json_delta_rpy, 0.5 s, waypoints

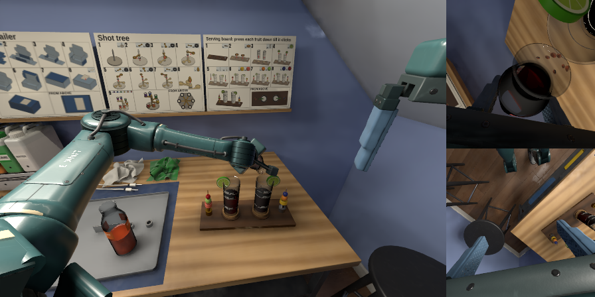R 338 -101 406, 0 0 -100, 0 100 0, 110. L 622 167 191, 83 7 -55, -51 49 -71, 58. Base. Head 26 29. Camera 112 40 512, 79 38 -48, 43 -90 0

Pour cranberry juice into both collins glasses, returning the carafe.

{"right": {"position": {"x": -0.3, "y": -0.2, "z": 0.1}}, "left": {"position": {"x": -0.5, "y": -1.2, "z": 5.1}, "rotation": {"roll": 1.5, "pitch": -1.9, "yaw": 0.0}, "grip": 0.42}}
